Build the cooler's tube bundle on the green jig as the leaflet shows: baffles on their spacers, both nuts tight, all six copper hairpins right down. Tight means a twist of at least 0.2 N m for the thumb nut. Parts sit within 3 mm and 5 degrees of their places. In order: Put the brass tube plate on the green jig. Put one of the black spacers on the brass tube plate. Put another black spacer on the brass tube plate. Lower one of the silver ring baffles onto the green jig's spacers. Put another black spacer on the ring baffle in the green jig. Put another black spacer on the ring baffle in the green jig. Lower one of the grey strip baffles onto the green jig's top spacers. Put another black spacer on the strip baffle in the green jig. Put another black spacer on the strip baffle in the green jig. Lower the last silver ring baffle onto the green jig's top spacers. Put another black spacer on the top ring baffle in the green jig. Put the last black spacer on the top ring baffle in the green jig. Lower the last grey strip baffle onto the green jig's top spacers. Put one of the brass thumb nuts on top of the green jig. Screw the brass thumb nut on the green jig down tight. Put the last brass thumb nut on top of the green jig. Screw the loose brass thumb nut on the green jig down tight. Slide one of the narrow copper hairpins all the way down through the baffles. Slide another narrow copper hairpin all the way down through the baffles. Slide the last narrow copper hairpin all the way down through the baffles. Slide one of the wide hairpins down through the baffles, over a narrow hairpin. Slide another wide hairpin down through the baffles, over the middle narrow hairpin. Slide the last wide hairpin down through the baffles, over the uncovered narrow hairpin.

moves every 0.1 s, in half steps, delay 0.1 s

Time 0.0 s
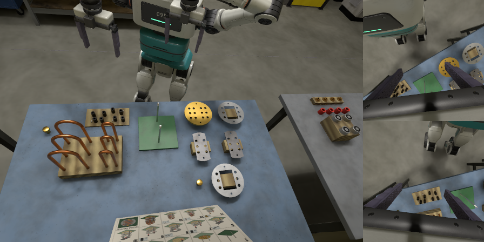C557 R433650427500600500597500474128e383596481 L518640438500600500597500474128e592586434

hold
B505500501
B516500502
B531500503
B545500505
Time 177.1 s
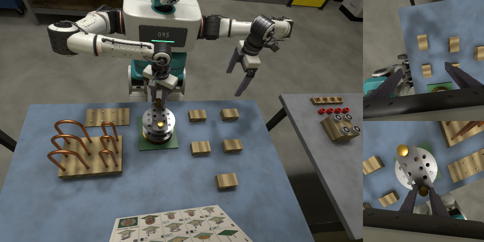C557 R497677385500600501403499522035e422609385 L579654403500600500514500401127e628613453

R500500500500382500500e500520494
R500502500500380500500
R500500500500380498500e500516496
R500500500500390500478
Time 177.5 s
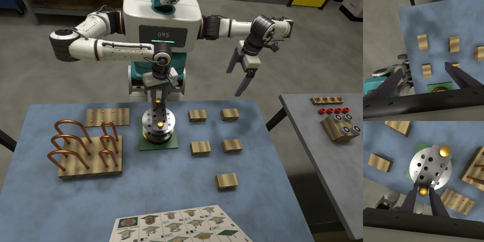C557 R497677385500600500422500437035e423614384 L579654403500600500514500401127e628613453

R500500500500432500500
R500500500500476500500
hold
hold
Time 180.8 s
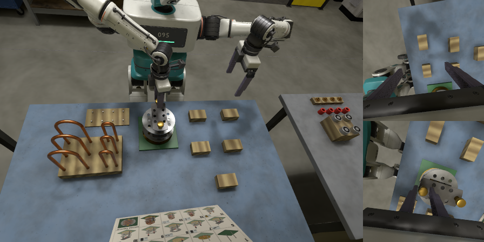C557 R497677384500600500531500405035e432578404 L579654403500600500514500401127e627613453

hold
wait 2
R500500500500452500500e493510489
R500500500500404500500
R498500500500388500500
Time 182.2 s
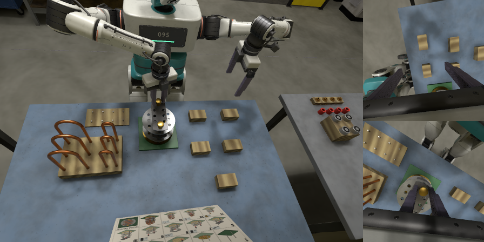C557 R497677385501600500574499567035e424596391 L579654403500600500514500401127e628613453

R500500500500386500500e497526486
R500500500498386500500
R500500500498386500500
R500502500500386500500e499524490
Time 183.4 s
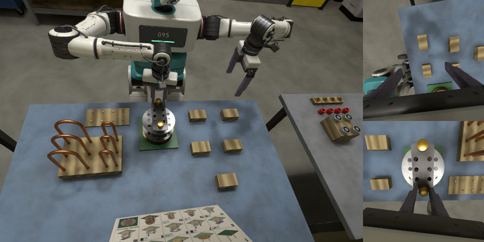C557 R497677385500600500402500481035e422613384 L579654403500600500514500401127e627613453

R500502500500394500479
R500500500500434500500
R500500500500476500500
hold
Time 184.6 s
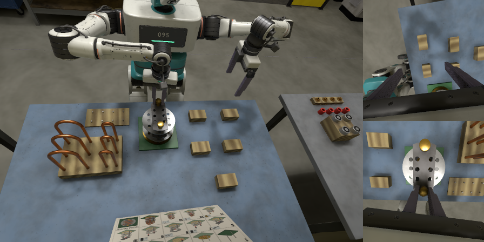C557 R497678385500600500402500519025e422610385 L579653403500600500514500401127e628613453

R500500500500614500500
R500500500500614500500e501478508
R500500500500616500500
R500500500500616500500e505474510
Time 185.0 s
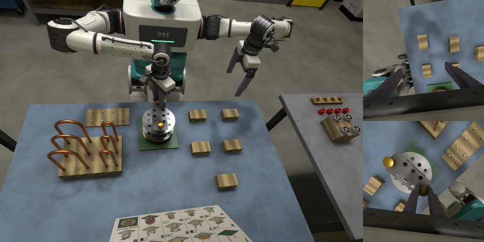C557 R497678385500600500451500587025e422605387 L579654403500600500514500401127e628613453

R500500500500614500500
R500500498500614500500e505470512
R500500498500614500500
R500500498500614500500e507470515
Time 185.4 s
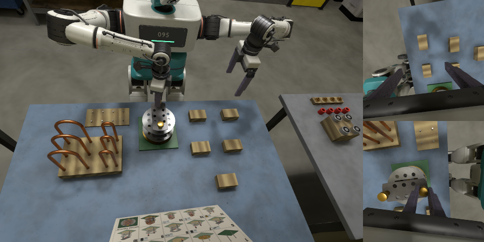C557 R497678385500600500535500594025e423599389 L579653403500600500514500401127e628613453

R500500498500614500500
R500500498500616500500e509468517
R500500498500616500500
R500500498500616500500e511466521
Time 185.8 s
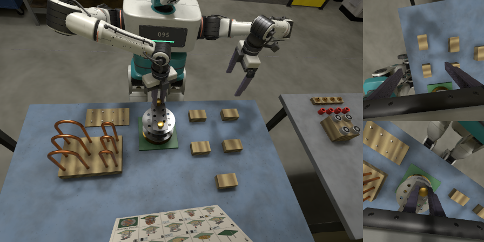C557 R497678385500600500594500534025e425592393 L579654403500600500514500401127e628613453

R500500498500616500500
R500500498500616500500e514466523
R500500498500616500500
R500500500500616500500e520462528
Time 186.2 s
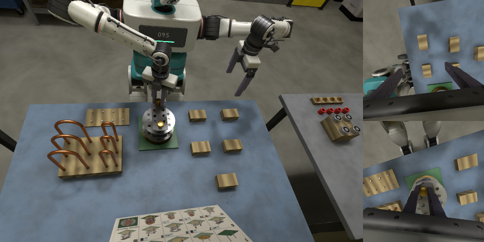C557 R497678385500600500587500451025e428585398 L579654403500600500514500401127e627613453

R500500500500616500500
R502500500500610500500
R502500498500570500500e516478521
R500500498500528500500
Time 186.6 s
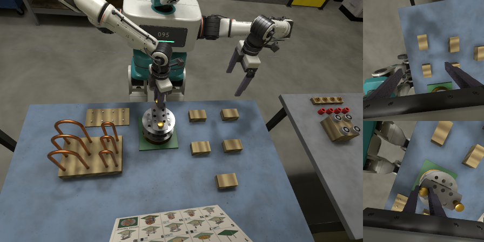C557 R497678385500600500534500406026e432579403 L579654403500600500514500401127e628613453

hold
hold
R500500498498500500511
hold
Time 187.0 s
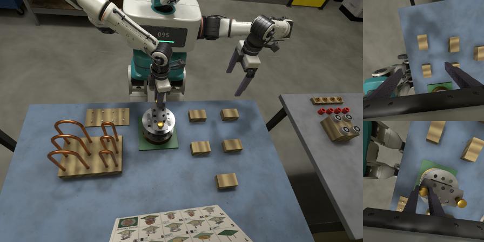C557 R497678385500600500531500405025e432578403 L579654403500600500514500401127e628613453

hold
R500500500500500500500
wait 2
R484492495500488500500
R463482485500472500500
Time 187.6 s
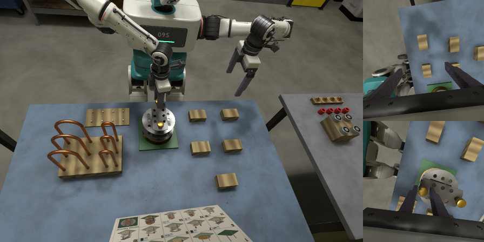C557 R497678384500600500532500405036e431578403 L579654403500600500514500401127e628613453

R436478471500454500500
R415478460500436500525
R406478447500426500500e406532499
R404480439500424502500e416536502
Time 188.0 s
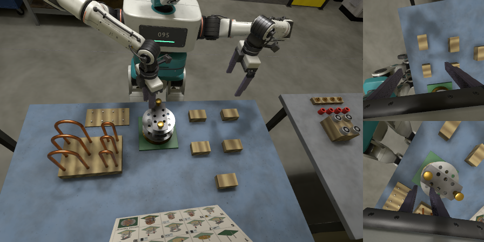C557 R482673377501600500566499425036e412584403 L579654403500600500514500401127e628613453

R407482433500424502500e428540501
R409484429500422502500e440542502
R413486425500424502500e456538499
R421488426500428502500e470534496
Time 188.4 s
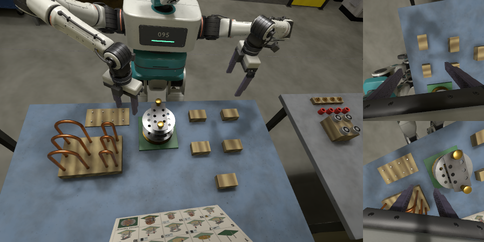C557 R462669363501600500597499474061e397593403 L579654403500600500514500401127e628613453

R438492437500442502500
R457494455500458502500
R478496474498478502500
R495500492498492502500
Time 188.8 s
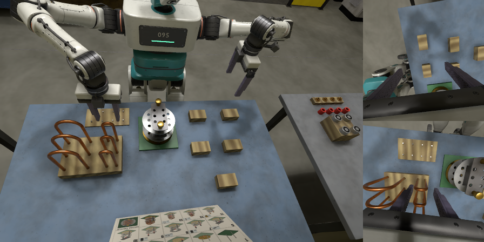C557 R449667351501600501599499513061e395597402 L579654403500600500514500401127e627613453

R500500498
hold
R500502500
R500520500
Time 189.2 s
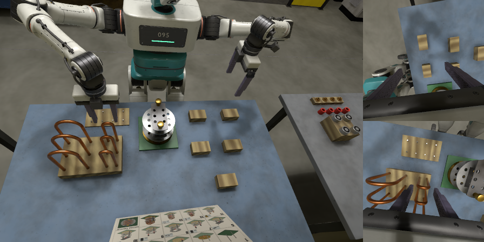C557 R449667350500600500599500514061e395597402 L579654403500600500514500401127e627613453

R500542500500498500500
R500554500
R500554500e499514492
R500546500
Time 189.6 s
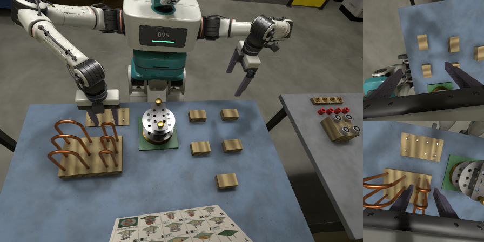C557 R449676350500600500599500515061e394601400 L579654403500600500514500401127e627613453

R502536500
R500520500
R500506500
hold
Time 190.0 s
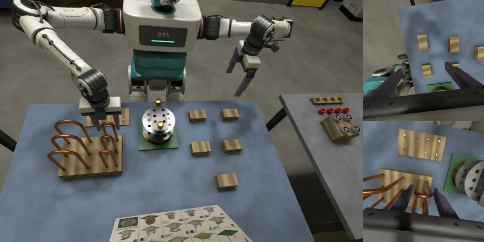C557 R449683350500600500599500515061e394603399 L579654403500600500514500401127e628613453

R500498500500500500478
hold
hold
hold
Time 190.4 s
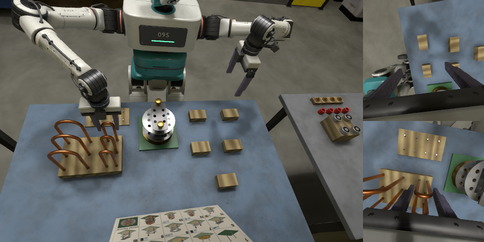C557 R449682350500600500599500515051e394602399 L579654403500600500514500401127e628613453

hold
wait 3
R500470500
R502438500
R508414501e511466513
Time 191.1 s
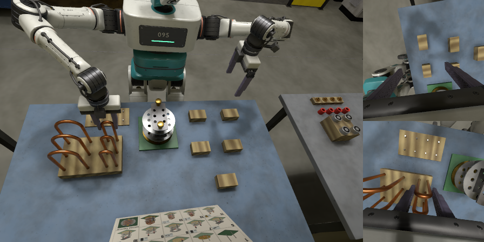C557 R449676350500600500599500515051e394601400 L579654403500600500514500401127e628613453

R518404503e521460512
R541400509e536456505
R567402517e552454498
R587410520e569454495
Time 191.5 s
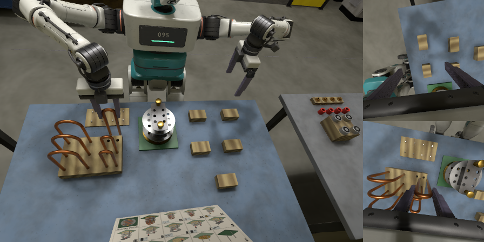C557 R458655352500600500599500515051e402591402 L579653403500600500514500401127e627613453

R597420523500502500500e577460496
R603428524e583464496
R606436526e588468498
R610446526e594474501
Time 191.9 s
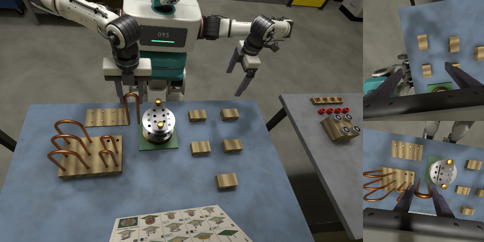C557 R480639358500600500599500514051e420583401 L579654403500600500514500401127e627613453

R608460526e594484501
R589484521e574494499
R561510515e546502497
R532534506
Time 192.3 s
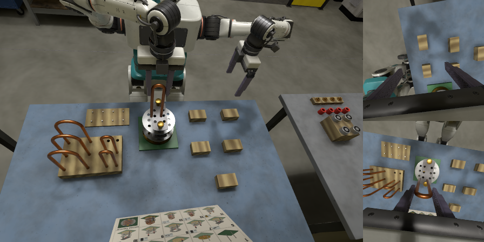C557 R500635362499600500599501514051e437581400 L579654403500600500514500401127e627613453

R508546503
R498532500
hold
R500500500
